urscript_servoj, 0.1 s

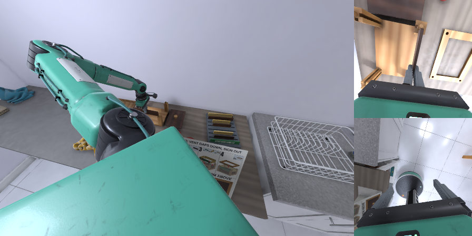R joints 76 73 -78 129 86 -91 76, 429 -330 293, 0 0 -100, -34 -94 0, 110. L joints 60 112 -101 101 95 -49 -60, 227 716 137, 0 0 -100, -73 -69 0, 5. Torso joints 821. Base. Head 58 48. Camera 94 68 750, 35 57 -75, 85 -53 0
servoj([1.3304, 1.2723, -1.3633, 2.2562, 1.5022, -1.5961, 1.3198]) # right
rq_move(0) # right
servoj([1.0456, 1.9561, -1.7630, 1.7674, 1.6536, -0.8622, -1.0511]) # left
rq_move(244) # left
set_torso([0.821])
set_base([0.000, 0.000, 0.0000])
set_head([1.0123, 0.8394])

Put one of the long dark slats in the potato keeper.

servoj([1.0441, 1.9500, -1.7682, 1.7637, 1.6526, -0.8556, -1.0492]) # left
rq_move(255) # left
set_base([0.000, 0.000, 0.0005])
set_head([1.0105, 0.8394])
